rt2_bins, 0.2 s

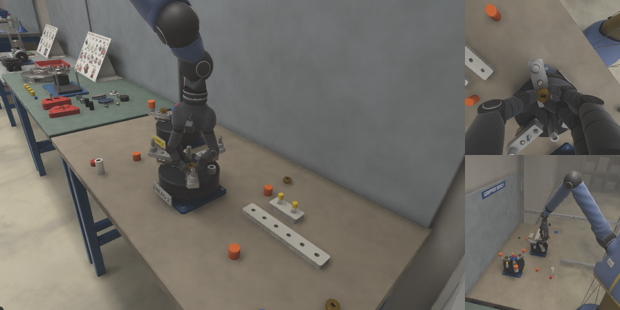R 471 -654 138, -1 6 -100, -26 96 6, 14, tips 0 -21 175, 15 19 177, -15 14 177. Base. Camera -135 -968 540, 83 27 -48, 34 -94 5

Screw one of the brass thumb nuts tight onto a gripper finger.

0 128 128 128 128 128 128 255 128 123 131 128 132 130 128 131 130 128 128 128
